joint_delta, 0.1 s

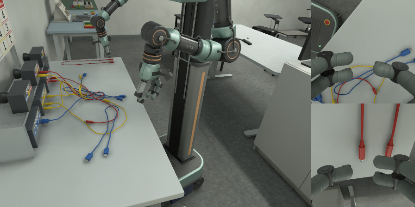R joints -40 57 96 52 -70 114, 161 -516 56, -28 -5 -96, -27 -95 12, 24, tips 0 -21 129, 12 20 130, -12 20 130. L joints -13 13 124 13 -105 -149, 352 272 172, 8 -1 -100, 92 39 7, 24, tips 0 21 129, 12 -20 131, -12 -20 130. Torso joints 887. Base. Camera 715 838 580, -49 -69 -53, -83 56 5

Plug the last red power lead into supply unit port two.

R486510490527520520501t500500500i500500500m500500500 L500500500500500500501t500501500i500500500m500500500
